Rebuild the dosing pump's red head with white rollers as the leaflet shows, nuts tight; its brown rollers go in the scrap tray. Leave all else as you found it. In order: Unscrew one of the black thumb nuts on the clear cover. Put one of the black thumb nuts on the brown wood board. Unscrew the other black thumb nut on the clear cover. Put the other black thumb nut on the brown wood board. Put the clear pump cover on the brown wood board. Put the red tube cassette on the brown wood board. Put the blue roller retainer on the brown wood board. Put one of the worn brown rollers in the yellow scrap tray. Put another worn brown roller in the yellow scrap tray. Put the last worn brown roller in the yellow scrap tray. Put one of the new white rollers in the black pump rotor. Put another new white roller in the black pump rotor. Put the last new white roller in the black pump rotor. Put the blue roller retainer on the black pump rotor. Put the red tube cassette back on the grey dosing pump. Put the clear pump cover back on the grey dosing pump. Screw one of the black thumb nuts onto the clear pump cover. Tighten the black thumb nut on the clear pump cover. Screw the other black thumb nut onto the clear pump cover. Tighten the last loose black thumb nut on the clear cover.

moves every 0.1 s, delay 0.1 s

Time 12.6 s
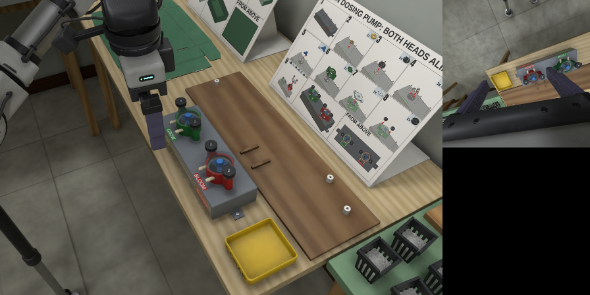C547 R472598359500600499467501594110e439574437

hold
B504498506
B515495520
B528491536
B534489544
B530490539
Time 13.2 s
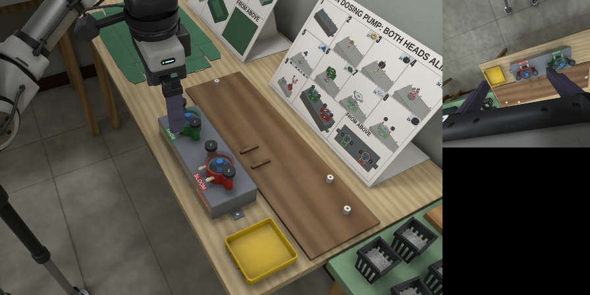C547 R479598370500600499460501592110e441574443

B518494524
hold
hold
hold
hold
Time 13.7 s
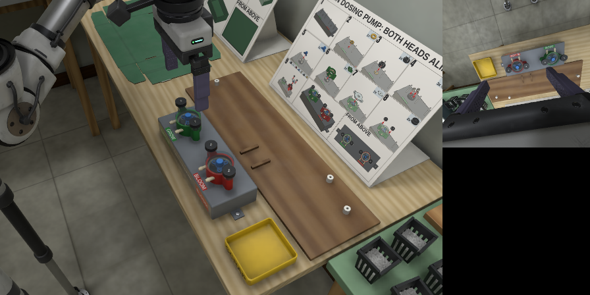C547 R485598379500600499455501589110e442574451

hold
hold
hold
R503511503500507500460
R506523507500515500460e499513507
R508534512500521500460e492514511
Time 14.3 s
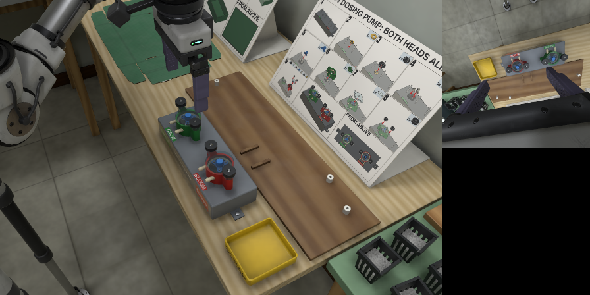C547 R485600379500600499459501591110e443576452

R509540515500525500500e488514512
R509543515500528500460e487513511
R509544515500528500460e489514510
R510544515500528499463e495526511
R510543515500528499500e500534510
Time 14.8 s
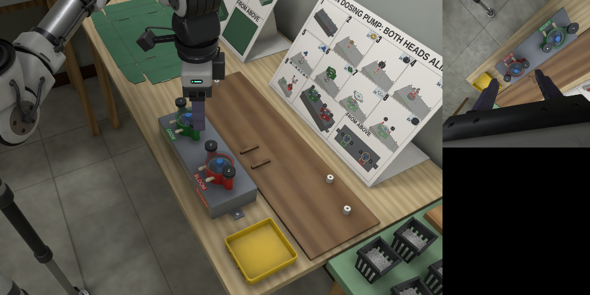C547 R490622387499600499505501600063e437583458

R509539513500525500500
R507534510500522500500
R504527505500517500500
R502519502500512499500
R501510501500506499500
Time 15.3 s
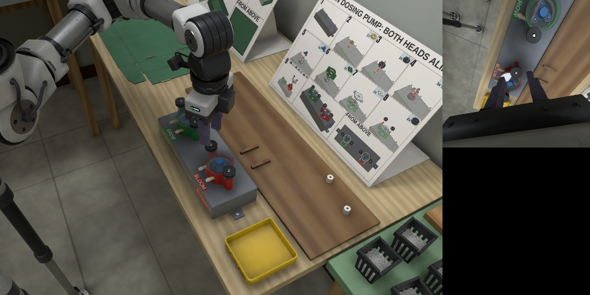C547 R494642393498600499547501588040e437599461

R500503500500502500500
R500500500
hold
R500501500
R500505500500505500500
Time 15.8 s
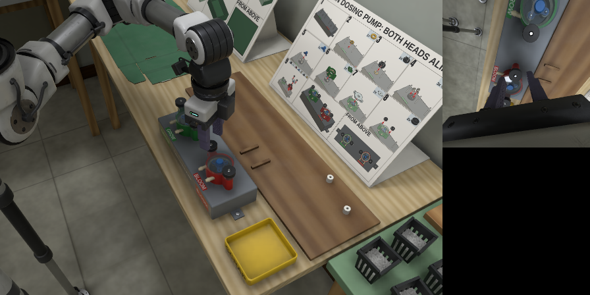C547 R494644393499600499552501585040e437601462

R500510499500510500500
R499511499500511500500
R499510499500509500460
R499506499500506500500
R499502499500504500500
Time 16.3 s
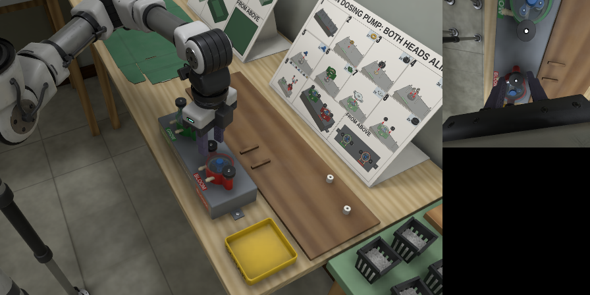C547 R494649393499600500565501576038e438605462

hold
hold
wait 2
R500500499500477500500
R499500499500454500500
R499500499500445500500
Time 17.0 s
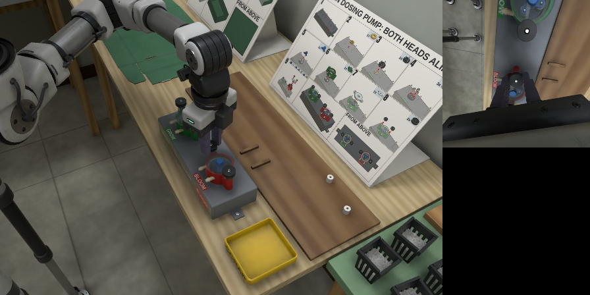C547 R494649393499600500556501583026e437604462

R499500499500445500500
R499500499500445500500
R499499499500445500500
R499499499500445500500
R499500499500445500500
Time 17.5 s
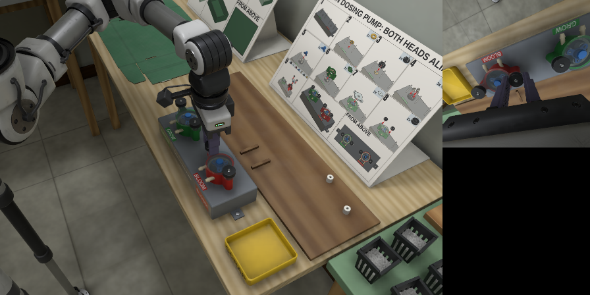C547 R494649392500600499458501591026e436597462

R499500499500445500500
R499500499500445500500
R499500500500444500500
R499500500500444500500
R499500500500445500500
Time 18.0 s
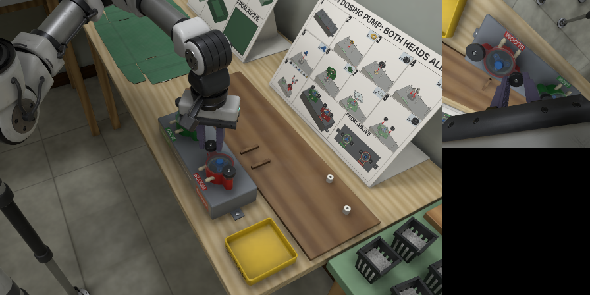C547 R494649393501600499401501510026e434589461

R499500499500445500500
R499500499500445500500
R499500499500445500500e499497499
R498500499500445500500e499501501
R498500500500445500500e500503501
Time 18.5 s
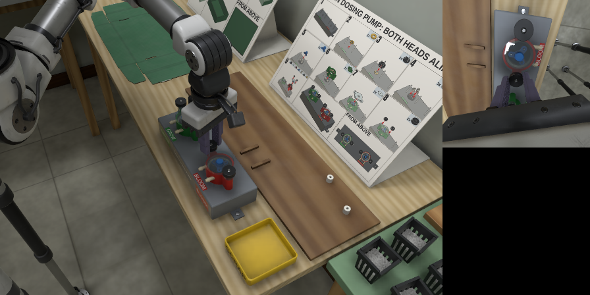C547 R494649393501600501441501420026e433582459

R498499499500445500500e499503502
R498499499500445500500
R498499499500446500500e500500500
R499499498500446500500e501502501
R499499498500445500500e500497499
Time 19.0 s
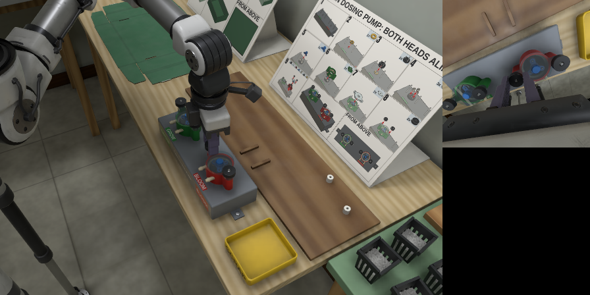C547 R494649393500600501538501408026e433582459

R499500498500445500500e501501500
R499500498499445500500
R499500499499445500500e500500500
R499500499500445500500e501504501
R500500499500449500515
